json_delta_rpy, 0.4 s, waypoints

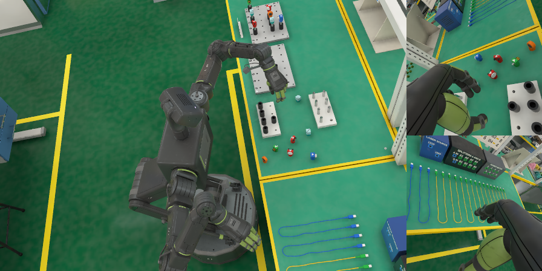R 318 -402 332, 0 0 -100, 94 -34 0, 96, tips 15 -12 123, 21 106 124, 4 106 125, -13 107 122, -28 104 102. L 384 311 196, 1 0 -100, -63 78 -1, 37, tips 15 -21 124, 24 -73 125, 7 -72 125, -10 -40 66, -22 -39 59. Camera 519 -871 1750, -24 51 -83, 97 15 -19

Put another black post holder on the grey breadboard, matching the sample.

{"right": {"position": {"x": 0.0, "y": -0.1, "z": -0.5}, "rotation": {"roll": 0.1, "pitch": 0.0, "yaw": 0.0}}, "left": {"position": {"x": -13.9, "y": -25.3, "z": -3.5}, "rotation": {"roll": 0.2, "pitch": 0.7, "yaw": -1.9}, "thumb": {"thumb_x": 0.2, "thumb_y": 0.6, "thumb_z": 0.1}, "index": {"index_x": 0.0, "index_y": -0.4, "index_z": 0.1}, "middle": {"middle_x": 0.0, "middle_y": -0.8, "middle_z": 0.0}, "ring": {"ring_x": 0.0, "ring_y": 0.0, "ring_z": 0.1}, "little": {"little_x": 0.2, "little_y": 0.0, "little_z": 0.0}}}
